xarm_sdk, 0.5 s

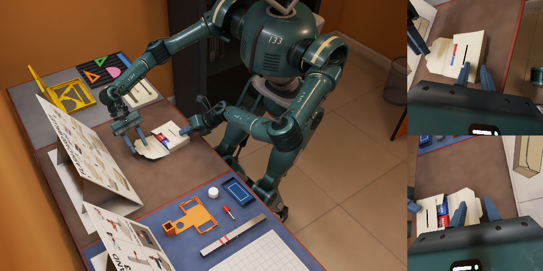R 574 -146 52, -2 65 -76, 99 -7 -8, 40. L 390 -103 34, 40 -62 -68, -84 4 -54, 25. Base. Camera 1019 705 1032, -47 -53 -71, -74 67 -1
right.set_servo_cartesian([574.3, -145.9, 52.5, -174.0, -40.4, 82.1])
right.set_gripper_position(312)
left.set_servo_cartesian([390.3, -102.6, 33.6, -141.7, -30.1, -114.6])
left.set_gripper_position(191)
base.move(0.0, 0.0, 0.0)

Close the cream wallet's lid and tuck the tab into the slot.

right.set_servo_cartesian([563.9, -145.1, 23.9, -183.3, -40.5, 88.1])
left.set_servo_cartesian([389.9, -102.5, 30.3, -142.4, -30.1, -114.2])
left.set_gripper_position(186)
base.move(0.0, 0.1, 0.0)
